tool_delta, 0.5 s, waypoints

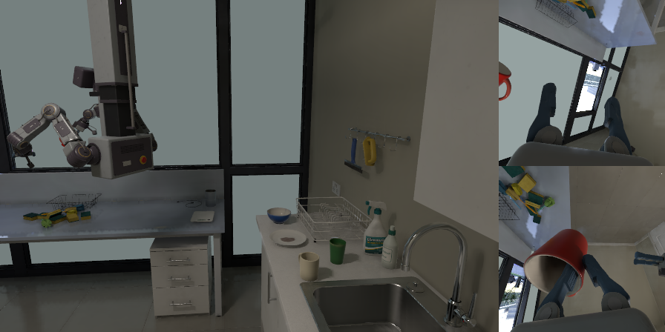R -1108 202 1881, -57 81 -14, 39 11 -92, 3. L -1253 271 1637, -58 34 74, -79 0 -61, 72. Base. Camera 1628, 0 20 98, 100 0 0

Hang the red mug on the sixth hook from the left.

R500500499500500500497 L500499501 B432473391
